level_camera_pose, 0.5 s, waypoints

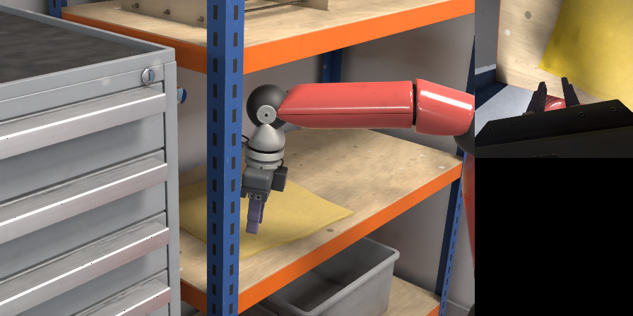R 42 575 1086, -8 100 5, 22 -3 97, 30. Camera 1173, 1 38 92, 100 -2 0
R510644522492600505522497597030

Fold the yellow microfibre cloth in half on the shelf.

R500652519500600500512500599030
